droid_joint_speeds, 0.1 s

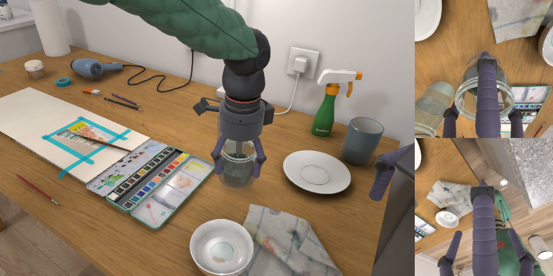R joints -8 24 14 89 -23 59 21, 551 -156 218, 0 0 -100, 0 -100 0, 102. L joints -3 54 10 64 -25 54 -45, 671 139 69, 2 0 -100, -90 -44 -2, 76. Torso joints 155. Camera 246 -65 474, 68 45 -58, 55 -83 0

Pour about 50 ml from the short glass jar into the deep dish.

[0.00, 0.01, 0.00, -0.01, 0.00, 0.00, 0.00, 0.00, -0.22, -0.68, 0.42, 0.73, -0.89, -0.61, 1.11, 0.39, 0.000]
